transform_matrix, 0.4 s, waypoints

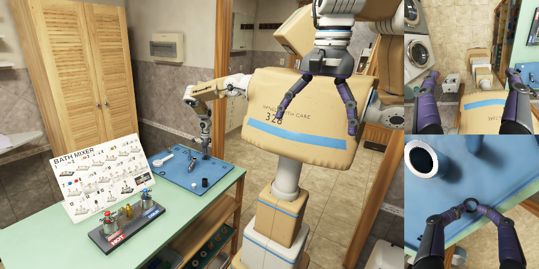R -145 -580 22, 0 0 -100, -69 -73 0, 18, tips 0 -17 145, 0 17 146. L 386 120 595, 1 0 -100, 0 -100 0, 126, tips 0 75 146, 0 -74 147. Base. Camera 891 212 759, -72 -57 -40, -62 78 1
right matrix: 0.728 -0.685 0.000 -0.145 -0.685 -0.728 -0.002 -0.580 0.001 0.002 -1.000 0.022; gripper: 0.018; thumb: 0.000 -0.017 0.145; index: 0.000 0.017 0.146
left matrix: 1.000 -0.002 0.014 0.386 -0.002 -1.000 -0.001 0.120 0.014 0.001 -1.000 0.595; gripper: 0.126; thumb: 0.000 0.075 0.146; index: 0.000 -0.074 0.147
base: 0.000 0.000 0.000

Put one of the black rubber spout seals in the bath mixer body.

right matrix: 0.728 -0.686 0.001 -0.144 -0.686 -0.728 0.000 -0.580 0.001 0.000 -1.000 0.033; gripper: 0.003; thumb: 0.000 -0.012 0.144; index: 0.000 0.008 0.143
